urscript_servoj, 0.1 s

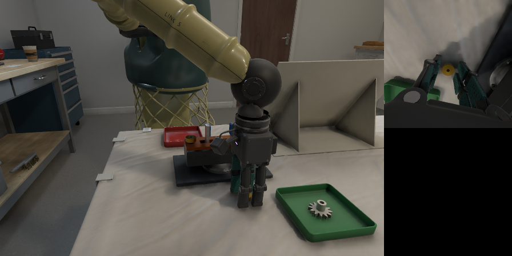R joints 108 33 43 87 -69 -55 -27, 830 -249 22, 0 0 -100, -92 38 0, 38. Torso joints 591. Base. Camera 1126 -552 334, -80 47 -37, 51 86 -1
servoj([1.8927, 0.5832, 0.7457, 1.5254, -1.2112, -0.9674, -0.4643])
rq_move(168)
set_torso([0.591])
set_base([0.000, 0.000, 0.0000])

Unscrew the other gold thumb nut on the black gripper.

servoj([1.9098, 0.5861, 0.7442, 1.5345, -1.2040, -0.9759, -0.4601])
set_base([0.000, 0.000, -0.0001])
